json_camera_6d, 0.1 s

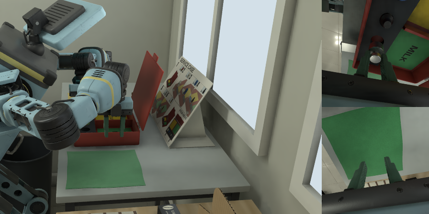R -156 87 1322, -7 93 35, 98 -1 22, 39. L -298 29 1559, 2 99 10, 94 -6 33, 23. Base. Camera 1533, 7 -93 -36
{"right": {"position": [-0.156, 0.087, 1.322], "rotation": [-0.208, -0.360, 0.910, 0.975, -0.008, 0.220], "gripper": 0.039}, "left": {"position": [-0.298, 0.029, 1.559], "rotation": [-0.335, -0.090, 0.938, 0.942, -0.056, 0.331], "gripper": 0.023}, "base": [0.000, 0.000, 0.000]}

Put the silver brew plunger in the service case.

{"right": {"position": [-0.156, 0.087, 1.322], "rotation": [-0.208, -0.360, 0.909, 0.975, -0.008, 0.220], "gripper": 0.039}, "left": {"position": [-0.298, 0.039, 1.563], "rotation": [-0.336, -0.089, 0.938, 0.942, -0.057, 0.332], "gripper": 0.017}, "base": [0.000, 0.000, 0.000]}
